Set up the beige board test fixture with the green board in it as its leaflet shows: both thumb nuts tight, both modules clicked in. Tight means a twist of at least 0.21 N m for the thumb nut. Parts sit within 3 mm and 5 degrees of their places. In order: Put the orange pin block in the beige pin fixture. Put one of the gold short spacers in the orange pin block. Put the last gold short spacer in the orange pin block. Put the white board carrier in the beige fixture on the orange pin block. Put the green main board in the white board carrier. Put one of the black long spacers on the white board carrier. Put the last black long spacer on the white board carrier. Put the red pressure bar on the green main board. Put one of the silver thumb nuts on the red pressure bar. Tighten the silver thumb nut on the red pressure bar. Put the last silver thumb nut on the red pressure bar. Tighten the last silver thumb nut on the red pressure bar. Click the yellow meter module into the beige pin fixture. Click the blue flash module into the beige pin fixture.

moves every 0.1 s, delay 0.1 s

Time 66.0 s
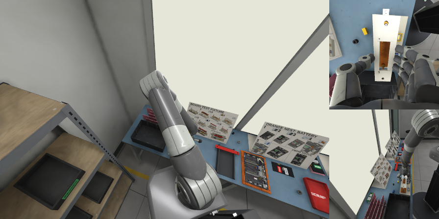C549 R541732355500600500466500406050t500463675i530536678m500536678r470536678e489578351

hold
hold
R499504501
R498508500
R498508500
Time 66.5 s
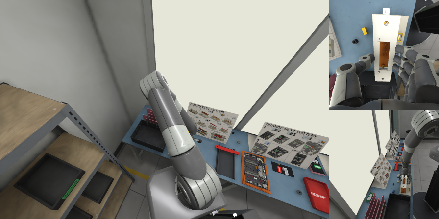C549 R540733355500600500466500406050t500463675i530536678m500536678r470536678e489579352

R499507500
R500507500
R500508500
R500512500
R500516500
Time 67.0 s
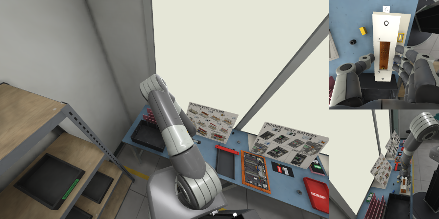C549 R540738355500600500466500406050t500463675i530536678m500536678r470536678e488584353

R500518500
R500518500
R500513500
R500508500
R500504500
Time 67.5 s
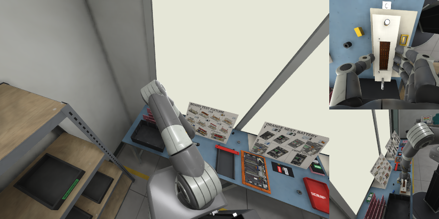C549 R540747355500600500466500406050t500463675i530536678m500536678r470536678e487593357

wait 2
R500500500t500523494i500485497m500486498r500486497
R500501500t500508498i500495499m500495499r500495499
Rt500499500i500501500m500501500r500501500
Rt500498500i500502500m500502500r500502500
Rt500498500i500503500m500503500r500503500
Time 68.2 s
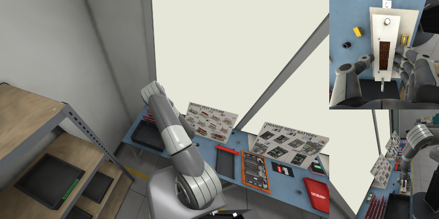C549 R540748355500600500466500406053t500461675i530537678m500537678r470537678e487595357

Rt500497500i500504500m500504500r500504500
Rt500494500i500505500m500505500r500505500
Rt500495500
hold
hold
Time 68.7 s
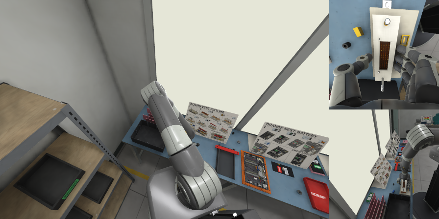C549 R540748355500600500466500406064t500455675i530542678m500542678r470542678e487595357

R500494500i500501500m500501500r500501500
R500488501
R500491501
hold
hold
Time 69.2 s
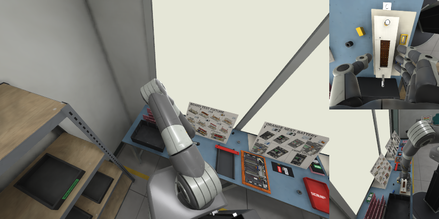C549 R540745355500600500466500406065t500455675i530543678m500543678r470543678e487591356

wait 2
Rt500497501i500505501m500503501r500505501
Rt500486504i500519502m500514503r500521502
Rt500469504i500554495m500530503r500546499
Rt500460500i500563486m500539499r500564486
Ri500549484m500532497r500556478
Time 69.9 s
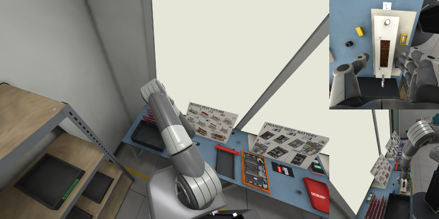C549 R540745355500600500466500406094t500441679i530567680m500558681r470566681e488591356

Ri500526487r500528485
Rt500489497i500514490r500515489
Rt500494498i500509492r500508494
Ri500505496
R499497503502498501500t500507500i500505495m500492500
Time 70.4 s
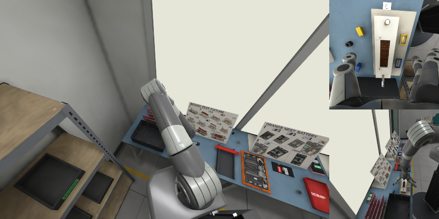C549 R540745355500600500466500406153t500408676i530619662m500590678r470623658e488591356

R497492509504495503500t500506502i500504496m500495502
R493485517507491504500t500511504i500499501m500482505r500498502
R491480525510487505500t500504499i500502499m500496499r500501499
R488477532512484505500t500506500i500501500m500498500r500501499
R486475536513481504500t500513502i500498502m500481503r500498501
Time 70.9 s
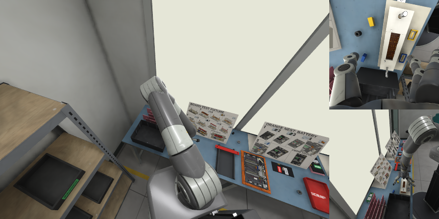C549 R537738363494599510479508403135t500418679i530624658m500576682r470623659e488586355

R485475538513478501500t500499498i500501499m500501498r500501498
R483478540513476498500t500498497m500505496
R481481541513475495500t500497497m500509496
R480484541511475491500t500505500i500500499m500493501r500505496
R480487542510475488500t500521502i500497502m500469502r500502499e472503484
